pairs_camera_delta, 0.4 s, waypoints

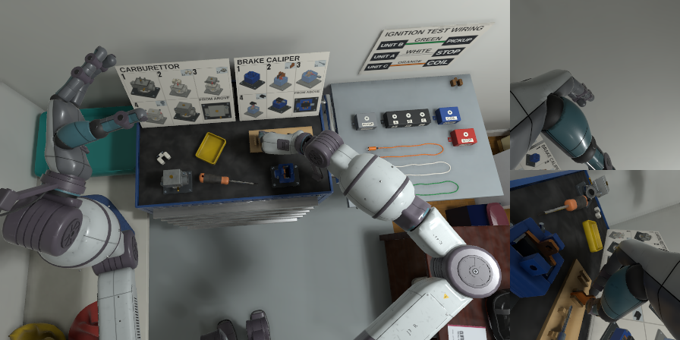R 59 -114 1084, -9 -35 93, -100 1 -9, 0, tips 22 42 153, 25 69 156, 9 54 93. L -225 -137 518, 80 -60 -2, 56 76 -34, 119, tips 21 14 152, 30 -130 154, 6 -130 154. Base. Camera 1077, 0 -25 -97

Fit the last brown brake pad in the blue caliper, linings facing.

R: position x=+0 y=+0 z=+2 thumb thumb_x=+0 thumb_y=+4 thumb_z=-1 index index_x=+0 index_y=-7 index_z=-1 middle middle_x=+0 middle_y=+0 middle_z=-1 | L: position x=+0 y=+0 z=+0 thumb thumb_x=+0 thumb_y=+0 thumb_z=+0 middle middle_x=+0 middle_y=+0 middle_z=+0 | base forward=+0 left=+0 turn_left=+0.0
